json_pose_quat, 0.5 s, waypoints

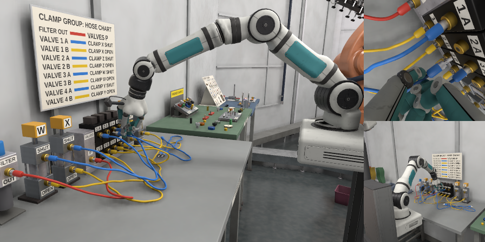R 751 262 129, 35 -2 -94, 12 -99 7, 16, tips 0 -10 149, -20 6 93, 17 23 147, -4 9 147, 12 4 124. Base. Camera 160 1069 393, 40 -89 -22, -91 -41 1
{"arm": {"position": [0.751, 0.262, 0.129], "rotation": [0.023, 0.982, 0.064, 0.175], "gripper": 0.016, "thumb": [0.000, -0.010, 0.149], "index": [-0.020, 0.006, 0.093], "middle": [0.017, 0.023, 0.147], "ring": [-0.004, 0.009, 0.147], "little": [0.012, 0.004, 0.124]}, "base": [0.000, 0.000, 0.000]}

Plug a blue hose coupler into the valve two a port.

{"arm": {"position": [0.761, 0.266, 0.130], "rotation": [0.022, 0.984, 0.069, 0.164], "gripper": 0.001, "thumb": [0.000, -0.005, 0.147], "ring": [-0.004, 0.005, 0.145], "little": [0.013, 0.005, 0.122]}}
